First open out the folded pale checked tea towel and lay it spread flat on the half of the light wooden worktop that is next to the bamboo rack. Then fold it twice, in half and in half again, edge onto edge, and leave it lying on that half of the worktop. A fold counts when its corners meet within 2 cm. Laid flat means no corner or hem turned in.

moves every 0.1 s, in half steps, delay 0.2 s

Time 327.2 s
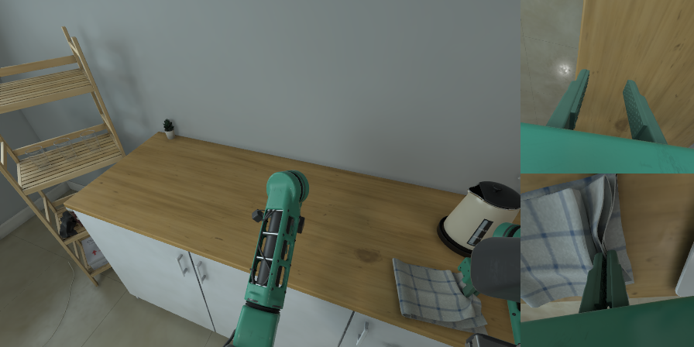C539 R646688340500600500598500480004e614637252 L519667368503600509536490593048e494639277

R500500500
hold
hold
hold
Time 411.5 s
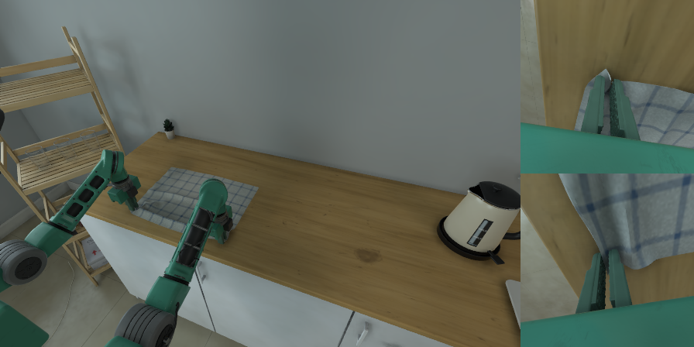C539 R464699392500600501536499593015e435661305 L369698433500600501536499593014e331659348

R494506482 L492508481
R494508482499500502507 L492510481497500500507
R492506481 L492508478
R492506478497500500508 L492510478498500503508
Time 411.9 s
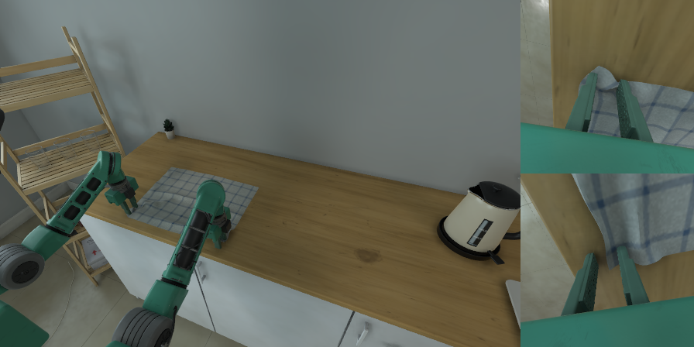C539 R463698390500600501536499593032e435662302 L368698430501600501536499593032e330660346

R493506479 L493508479
R492506481 L493510479497500500500
R494508485 L495510483
hold
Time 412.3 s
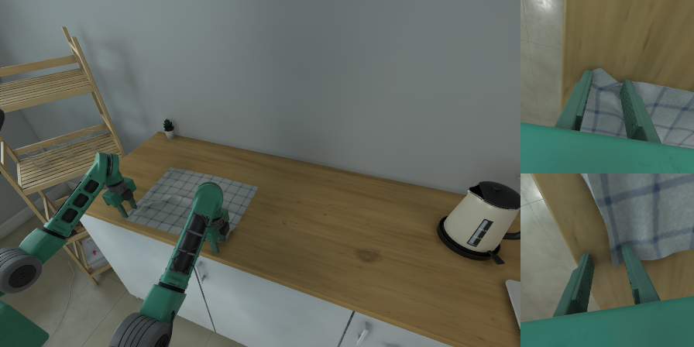C539 R462698387501600501536499593040e434663300 L367697427500600501536499593039e329661343

hold
R498486493 L498488493
R500462497 L498464496497500500503
R505438517500500500500 L505438514
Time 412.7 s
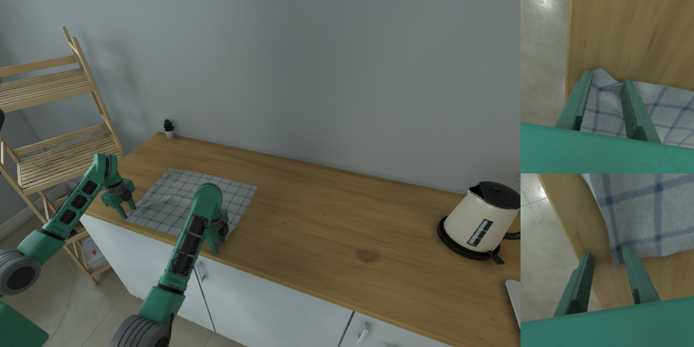C539 R462698386500600501536499593040e434663300 L366697427501600501536499593040e329661343

R515430540503500500504 L513430538502500501504
R525442568 L522442566503500500500
R535462588503500500507e525438575 L528462581503500500504
R538472598504500498500 L529472589504500498500
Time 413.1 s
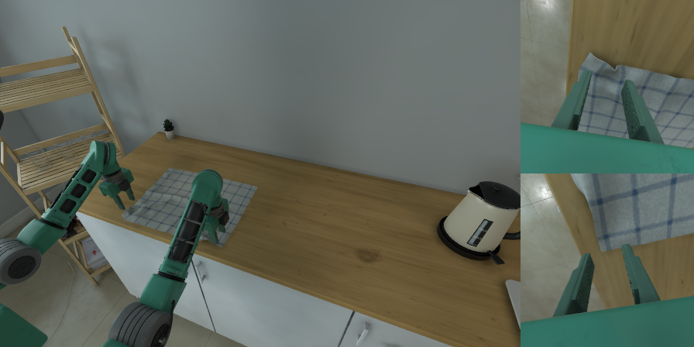C539 R465684393500600501536499593040e437653308 L369684433500600501536499593044e332651351

R537472595504500498509 L532472589
R531476583504500498500 L526478577504500498500
R529482571 L522480566504500498503
R519488550504500498500 L516488548504500498500
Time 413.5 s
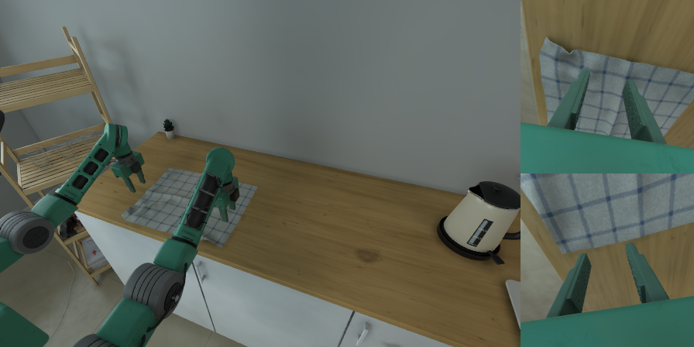C539 R472678413501600502536497593050e442639324 L375678451501600502536497593047e338639365

R514492534 L511492531
R506498518 L505498514
L501500506
hold
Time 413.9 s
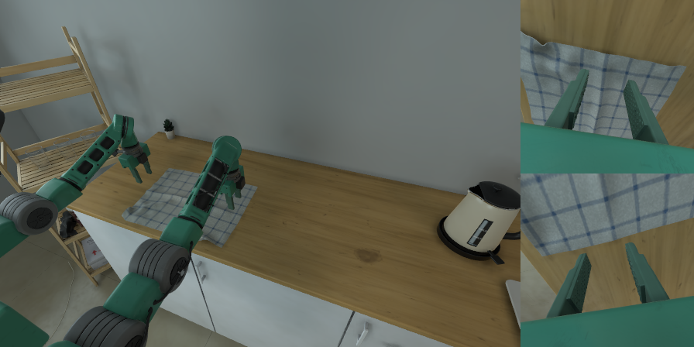C539 R476676420502600504536496593050e444631330 L378676458501600504536496593050e340631370

hold
R494508488 L495508483
R488518473499500502503 L489518466
R482532455499500502503 L480534444497500500500
